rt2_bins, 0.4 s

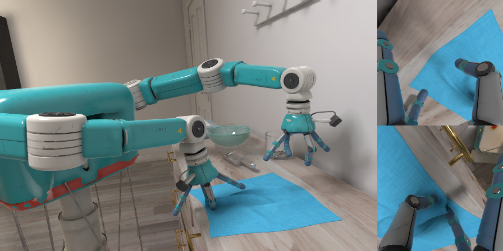R 450 131 873, 14 15 -98, -75 67 0, 17, tips 0 -15 124, 96 0 108, 0 16 123, -96 0 108. L 625 323 963, -1 1 -100, 75 -66 -1, 65, tips 0 39 123, 93 0 111, 0 -39 123, -96 0 108. Camera 788 -381 1215, -59 78 -20, 80 59 -9

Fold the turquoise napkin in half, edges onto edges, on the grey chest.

0 128 128 128 128 128 128 251 128 133 128 128 128 128 128 124 128 128 128 128 128 128 128 128 128 128 123 128 128 128 128 128 128 128 128 128 128 128 128
